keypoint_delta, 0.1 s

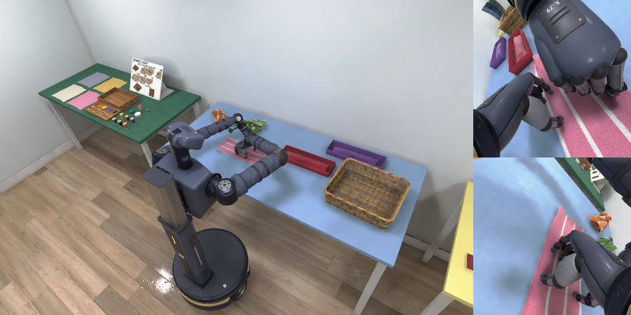R -102 1320 1411, 5 100 6, -78 0 63, 33, tips 15 13 124, 15 80 126, 7 43 74, -10 40 66, -21 39 59. L -39 1321 1489, -1 100 1, -78 -1 63, 33, tips 15 -13 124, 15 -80 125, 7 -43 74, -10 -40 66, -21 -39 60. Base. Camera 1336, -7 69 72, 99 10 0

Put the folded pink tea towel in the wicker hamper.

R501503501503500497496500502t500500500i500500500m500500500r500500500l500500500 L500508501499500500499501500t500500500i500500500m500500500r500500500l500500500 B500500500
